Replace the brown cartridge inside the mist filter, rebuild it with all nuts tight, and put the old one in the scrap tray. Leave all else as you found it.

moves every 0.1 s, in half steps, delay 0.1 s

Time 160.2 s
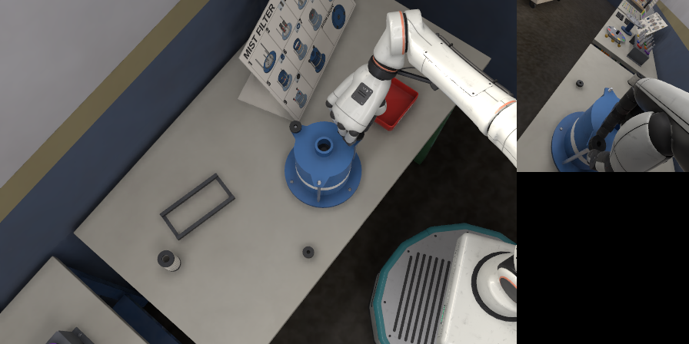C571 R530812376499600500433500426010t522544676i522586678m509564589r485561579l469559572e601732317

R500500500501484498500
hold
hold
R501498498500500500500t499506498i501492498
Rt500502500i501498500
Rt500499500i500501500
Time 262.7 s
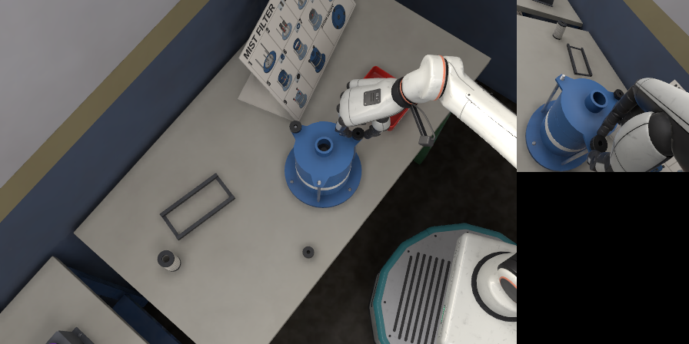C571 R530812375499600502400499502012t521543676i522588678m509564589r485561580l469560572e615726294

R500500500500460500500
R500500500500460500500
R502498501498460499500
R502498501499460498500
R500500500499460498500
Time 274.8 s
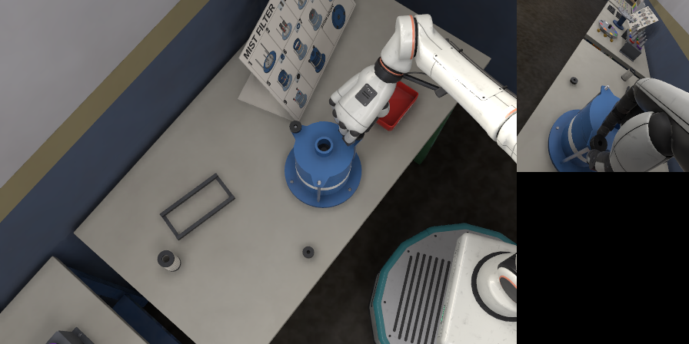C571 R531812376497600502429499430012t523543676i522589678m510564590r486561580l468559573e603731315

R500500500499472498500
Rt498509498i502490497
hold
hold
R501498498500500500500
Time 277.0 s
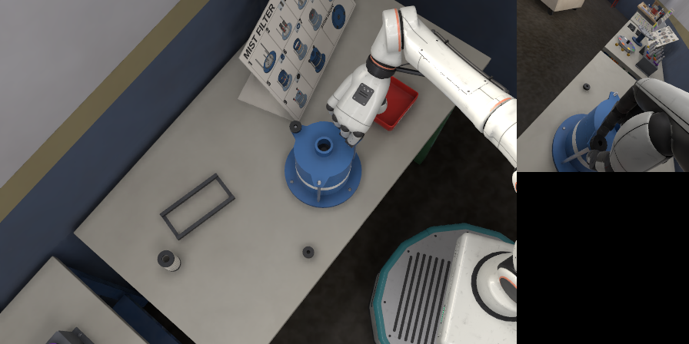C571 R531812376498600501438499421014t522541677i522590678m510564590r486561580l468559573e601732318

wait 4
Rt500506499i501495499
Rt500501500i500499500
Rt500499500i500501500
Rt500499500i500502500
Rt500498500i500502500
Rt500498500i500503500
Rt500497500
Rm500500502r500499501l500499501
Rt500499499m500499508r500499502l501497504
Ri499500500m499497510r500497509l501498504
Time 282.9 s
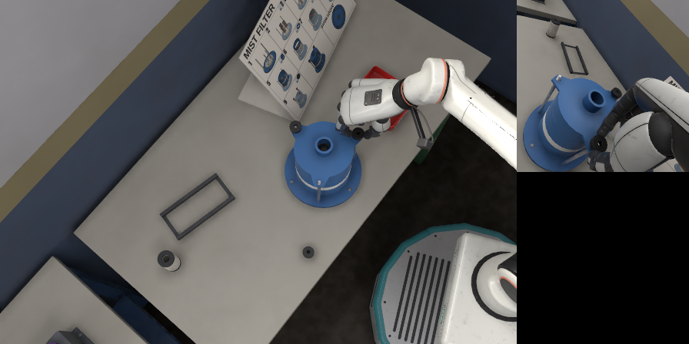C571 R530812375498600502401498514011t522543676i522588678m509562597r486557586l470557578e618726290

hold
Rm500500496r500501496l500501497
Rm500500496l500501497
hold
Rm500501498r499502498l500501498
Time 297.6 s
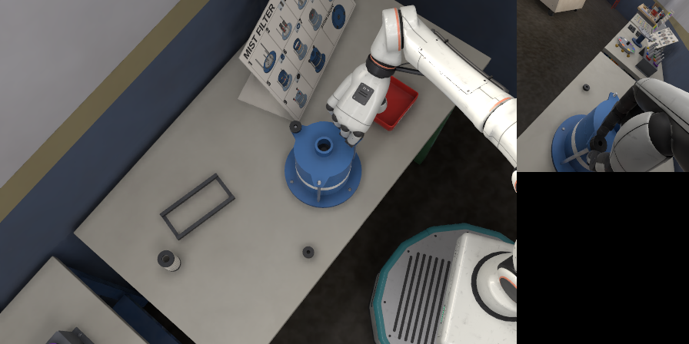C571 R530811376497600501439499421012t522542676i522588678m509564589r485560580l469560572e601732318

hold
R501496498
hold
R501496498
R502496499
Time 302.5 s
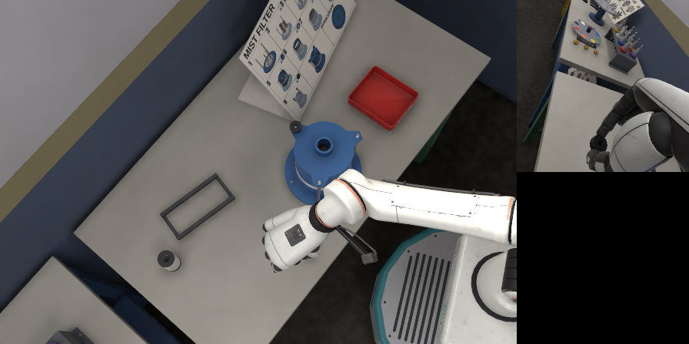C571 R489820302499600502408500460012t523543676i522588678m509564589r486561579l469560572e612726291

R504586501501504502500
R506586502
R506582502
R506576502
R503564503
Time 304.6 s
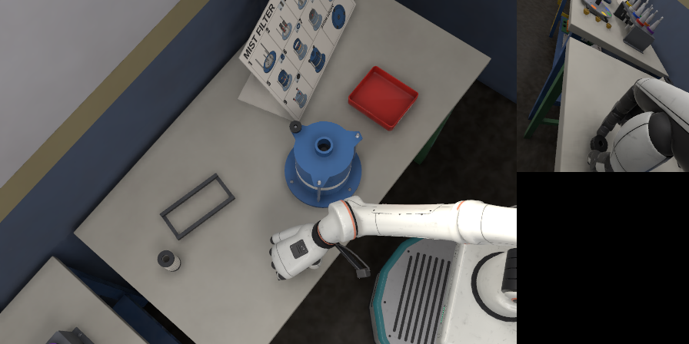C571 R490855302498600503407499463011t521543676i522588678m509564589r486561579l469560572e598728295

R502504501
R502498501
hold
hold
hold
hold
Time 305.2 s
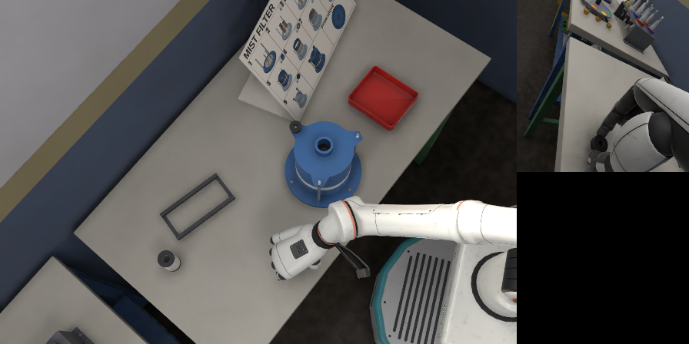C571 R490855302498600503407499463011t521543676i522588678m509564589r486561579l469560572e598728295

hold
Rt502513497i502487496
Rt501505499i501495499
Rt500499500i500501500
Rt500499500
Rt500498500i500501500
Rt500498500i500502500
Rt500496500i500505500m500500501r500500501l500500501
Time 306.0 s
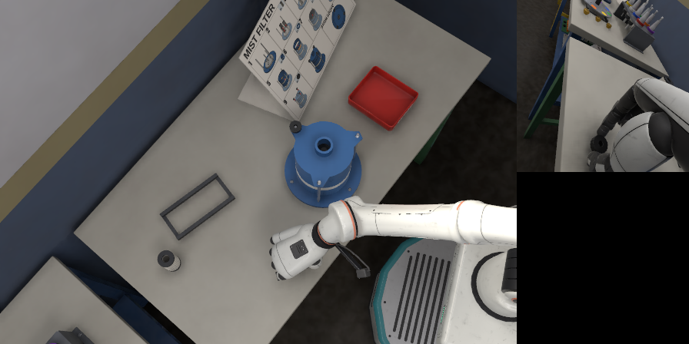C571 R490855302498600503407499463015t521540676i522591678m509564589r486561579l469560572e598728295

Rt500495500i499505500m500500503r500499502l500499502
Rt500497500m500498510r500497509l501497507
Rm500499508r500498506l502495507
Rr500496506l501498507
Rm500500503r500498505l500500504
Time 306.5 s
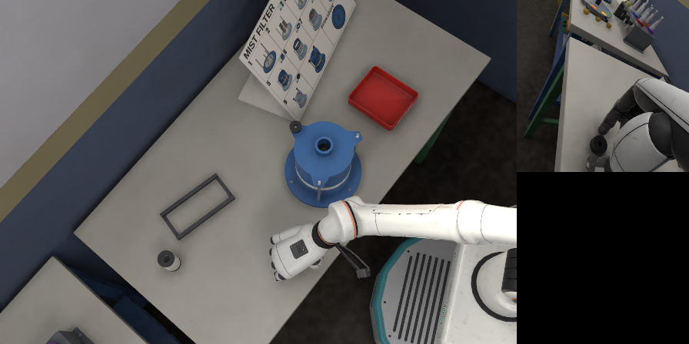C571 R490855302498600503407499463021t521537676i521596678m509562598r486558587l470555580e598728295

Rt501500500m499500503l500501504
Rr500500503
Rm500500503r500501502
Rm500500503r500501502l501499501
R502494501m500500503r500501502
R502486501m500500503
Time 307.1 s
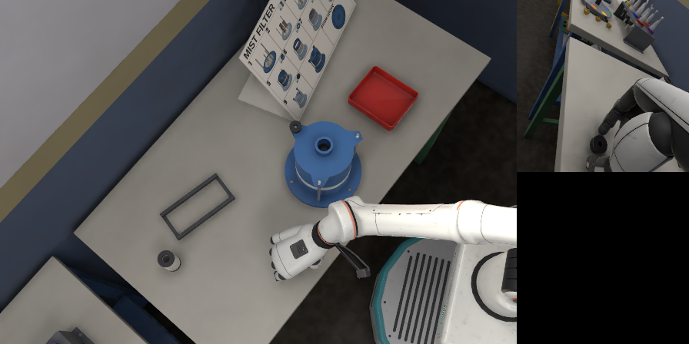C571 R490855302498600503407499462021t521536676i522596678m509561603r486557593l470555584e598728295

R502472501
R499458502
R499440502m500501501
R500426500
R501416498498504499500
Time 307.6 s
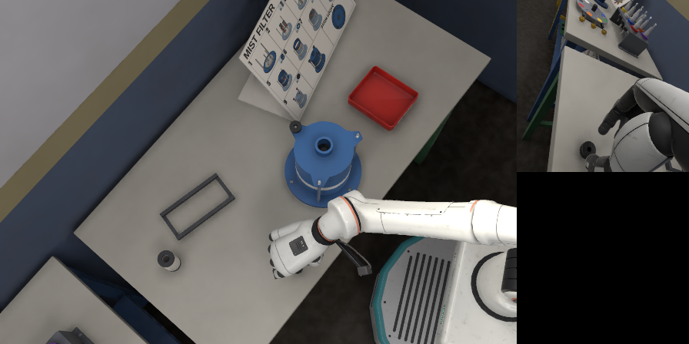C571 R490842302497600503407499463021t522536676i522596678m509562605r486557594l470555584e605727293

R501412498498506499500
R502408501501508498500
R501408502501508498500
R502408501498508499500
R504410501499508498500
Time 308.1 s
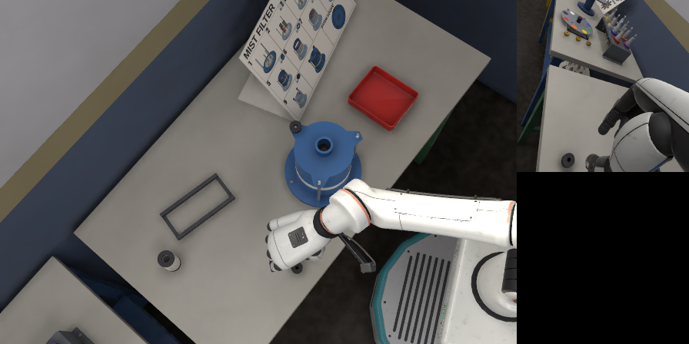C571 R490817302497600502405498470021t522536676i521596678m509562605r486557594l470555584e617726289

R504412514499508498500
R502420530499506498500
R504436551499506498500
R504454570500508500500
R505474583500508500500
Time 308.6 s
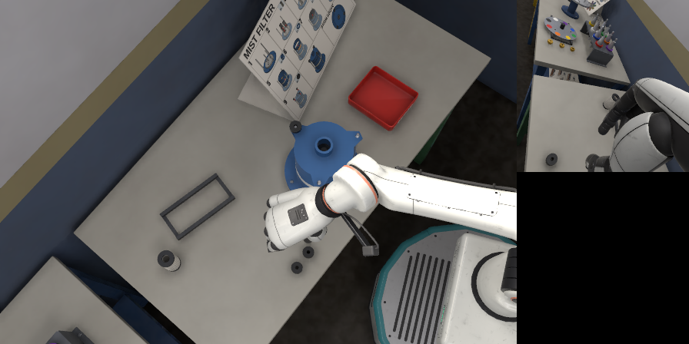C571 R491798312498600501403498477021t522536676i521596678m509562605r486557594l470555584e619726289

R505490587499508498500
R505500589499508498500
R507500590501508498500
R507498590502508501500
R507498590502508501500
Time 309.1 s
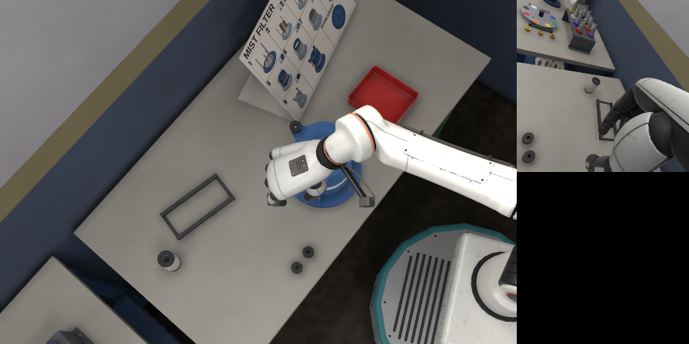C571 R492796337499600500401499484021t522536676i521596678m509562605r486557594l470555584e611726293

R507498590501508498500
R506498592501508498500
R504498591502508501500
R505500589502510501500
R505500589500510500500
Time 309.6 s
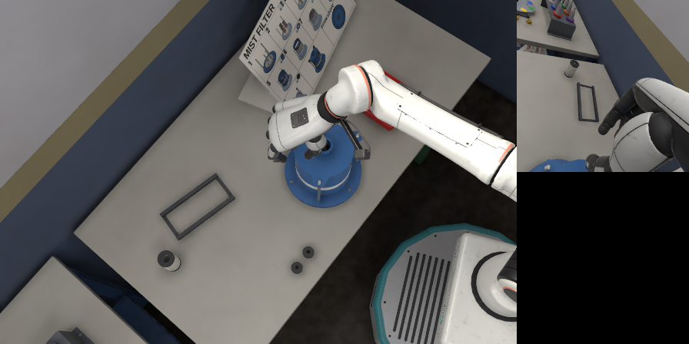C571 R492796362499600500400499492021t522536676i521596678m509562605r486557594l470555584e603728303

R505500589500508500500
R505510583502506499500
R505522568
R502534542
R501540517
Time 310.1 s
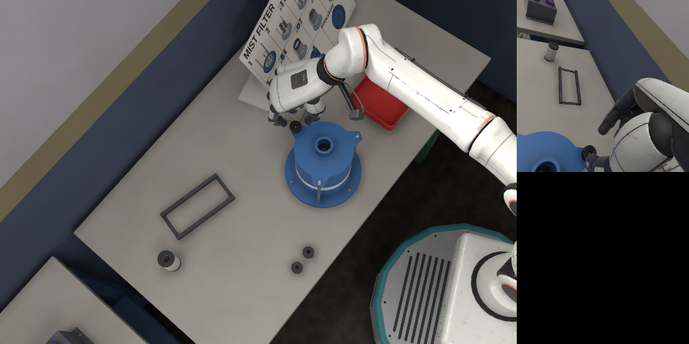C571 R493801382500600499400500496021t522536676i521596678m509562605r486557594l470555584e596732314

R500534500
R503520497
R502508499
hold
hold
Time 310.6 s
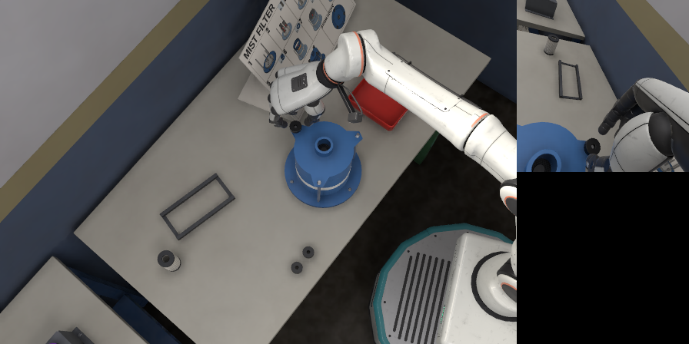C571 R493807382500600500400500496021t522536676i521596678m509562605r486557594l470555584e595732314

hold
R502500499t500498500i500502500
R502504499
R502508499i500502500
R502510499t500499500
R502508499
R502508499
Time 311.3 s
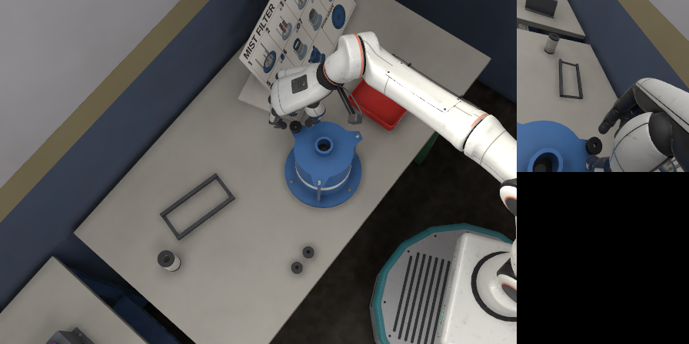C571 R493809382500600500400500496024t521535676i522598678m509562605r486557594l470555584e595733314

R501508498
R501510498
R501510498
R502508499
R502504499
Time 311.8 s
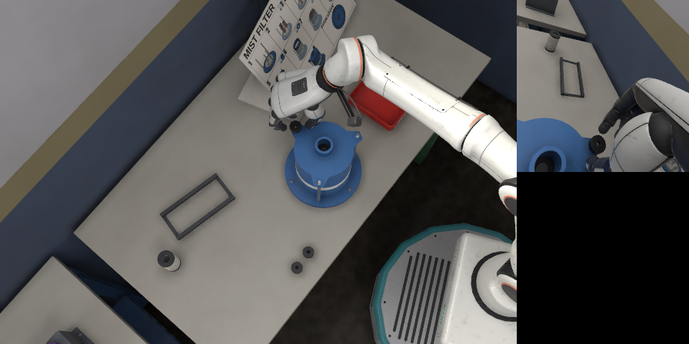C571 R493812382500600500400500496025t521534676i522598678m509562605r486557594l470555584e595733314

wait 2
R501498498t500501500i500498500
Rt500505500i500494500
hold
R502498499t500504500i500494500
Rt500504500i500494500
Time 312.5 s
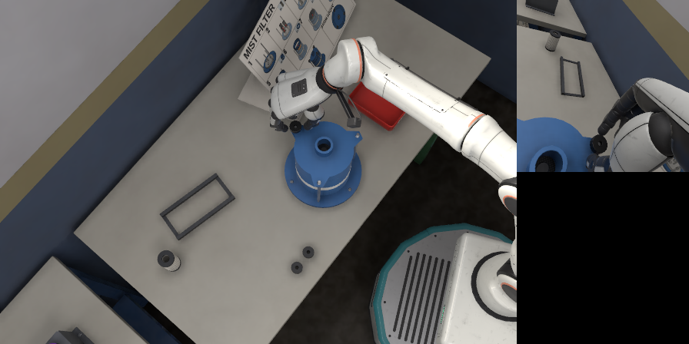C571 R493812382500600500400500496018t521539676i522593678m509562605r486557594l470555584e595733314

Ri500494500
Rt500504500i500498499
Rt500504500i500499499
Rt500504500
Rt500502499i501494499
Rt500505498i501490498m500500496r500500497l500501497
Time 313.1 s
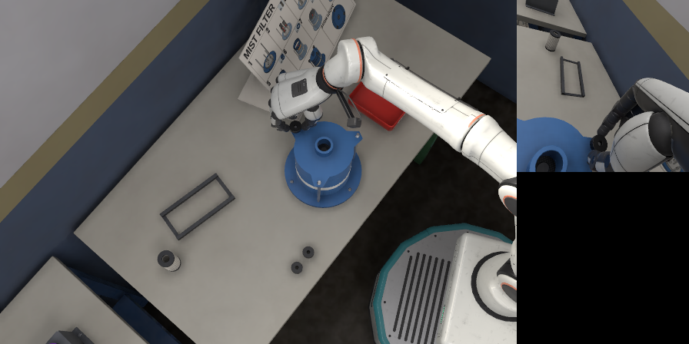C571 R493812382500600500400500496012t522543677i522591678m509562605r486557594l470555584e595733314

Rt501508497i502487497m500499495r500500496l501500496
Rr500500496l501501496
Rm500500495r500500496l501501496
Rt500508498m500500495r500500496l501501496
Rr500501496l500501497
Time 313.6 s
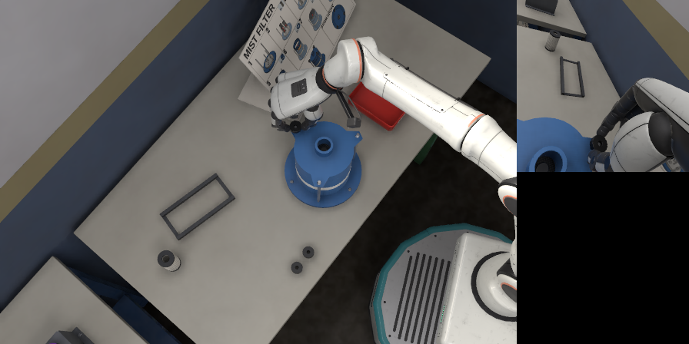C571 R492812382500600500400500496011t522543676i522589678m509562598r486557587l471557578e595733314

R502498499m500500496r500501496l500501497
Rm500500496r500501496l500501497
hold
Rm500500496r499501497l500501497
hold
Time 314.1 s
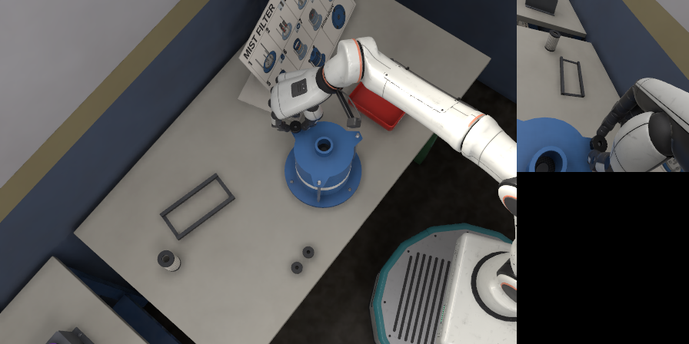C571 R492812382500600500400500496011t522543676i522589678m510562592r486558582l470558574e595733314

Rm500501497r499502498l499501498
hold
hold
Rm500501499r500502499
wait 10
R502498499500496500500
R502498499500484500500
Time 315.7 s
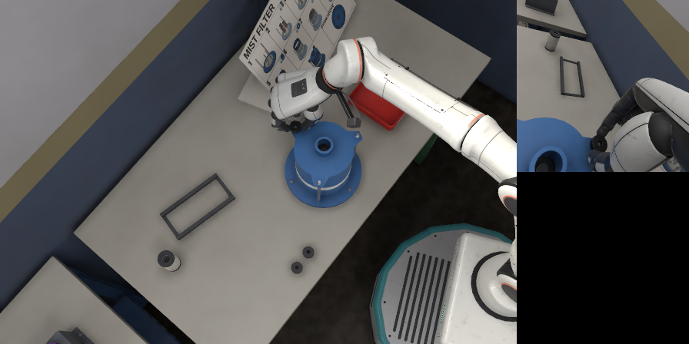C571 R492812382500600500400500495012t522543676i522589678m510564589r486561580l468559572e595733315

R502498499500474500500
R502498499500472500500
R502498501500470500500
R502498501500470500500
R502498501498470499500
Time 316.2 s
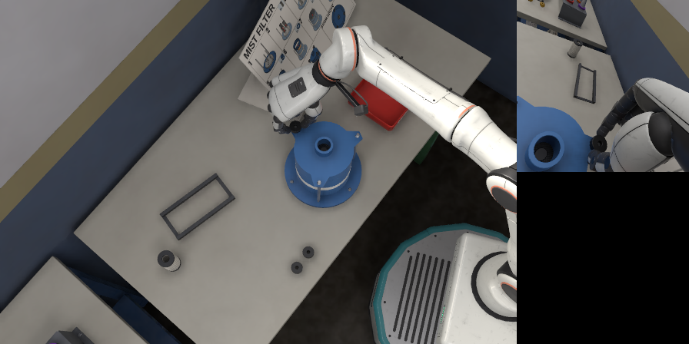C571 R493812382500600501405500469012t522543676i522588678m510564589r486561580l468559572e590736321

R501498498498470499500
R501498498498470499500
R502498499500470500500
R502498501500470500500
R502498499498470499500
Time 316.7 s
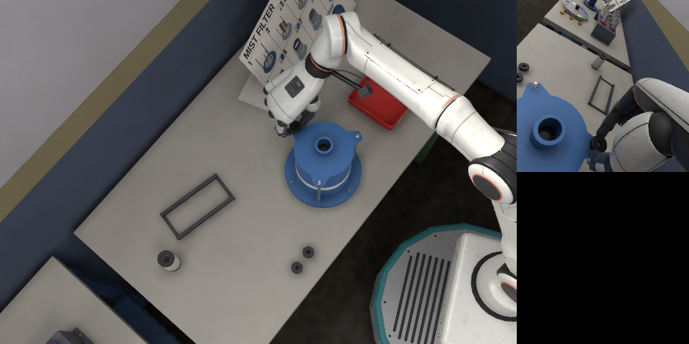C571 R493812382499600501418500443012t522543676i522588678m510564589r486561580l468559572e585742328

R502498499498470499500
R500498500499470498500
R501498498501470498500
R501498498501474498500
R501498498498484499500
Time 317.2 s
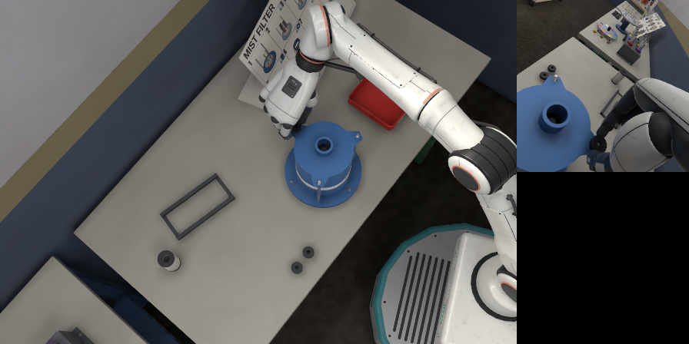C571 R493812382499600501437500422012t522543676i522588678m510564589r486561580l468559572e578749334

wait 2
R502498499500500500500i501490497
Rt500504499i501495499
Rt500499500i501500500
R501498498i500501500
Rt500498500i499502500
Rt500498500i499502500
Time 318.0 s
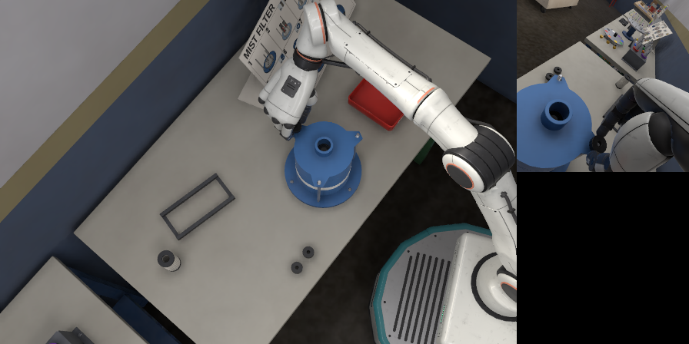C571 R493812382499600500439499421015t522541676i522590678m510564589r486561580l468559572e578751335

Rt500497500i500503500
hold
Rt500499500i500503499m500498507r500497504l501498505
Rt499500500m499499508r500498505
Ri499502500m499499508r500497509l501497509
Rr500500506
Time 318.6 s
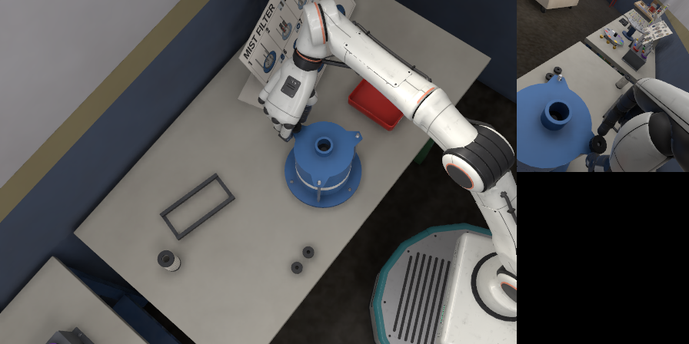C571 R493812382499600500439499421019t522538676i522594678m509562595r486559584l469557576e578751335

Rm500500503r500500505l500500504
Rm500500503r500500503l501500503
Rm500500503r500500503
Rm500500503l501500502
Rm500500503r500499502
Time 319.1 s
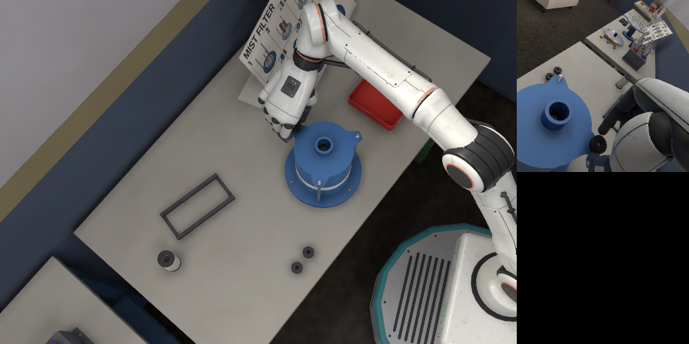C571 R493812382499600500439499421019t521538676i522596678m509562601r486558592l470556584e578751335

Rm500500503l500500501
Rm500500503
Rm500500503
Rr500500501
R502498499500508500500
R502498499500520500500
R502498499500528500500
